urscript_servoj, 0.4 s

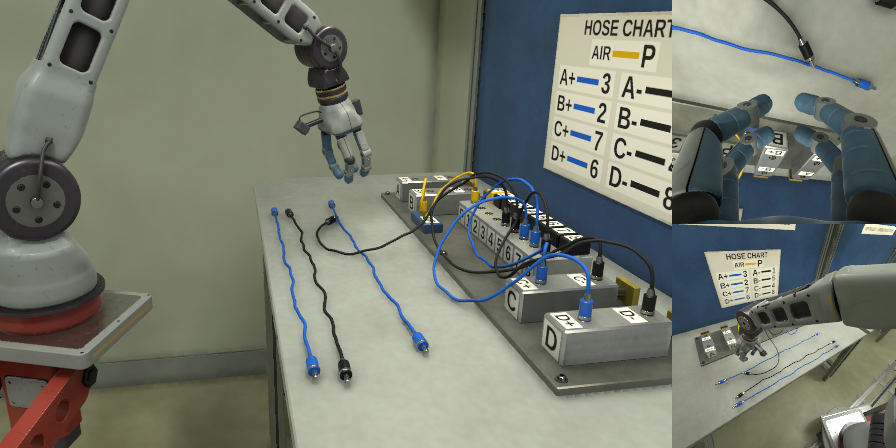R joints 47 20 105 0 39 -86, 707 -423 119, 19 -20 -96, 77 64 2, 20, tips 18 -18 147, 18 18 146, -18 18 147, -18 -18 147. Torso joints 330. Base. Camera -469 -620 402, 93 18 -32, 19 -98 0
servoj([0.8139, 0.3485, 1.8386, 0.0002, 0.6744, -1.5070])
rq_move(214)
set_thumb([0.018, -0.018, 0.147])
set_index([0.018, 0.018, 0.146])
set_middle([-0.018, 0.018, 0.147])
set_ring([-0.018, -0.018, 0.147])
set_torso([0.330])
set_base([0.000, 0.000, 0.0000])

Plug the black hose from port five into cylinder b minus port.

servoj([0.7436, 0.4959, 1.6732, 0.0084, 0.9333, -1.9112])
rq_move(213)
set_thumb([0.018, -0.017, 0.146])
set_index([0.018, 0.019, 0.146])
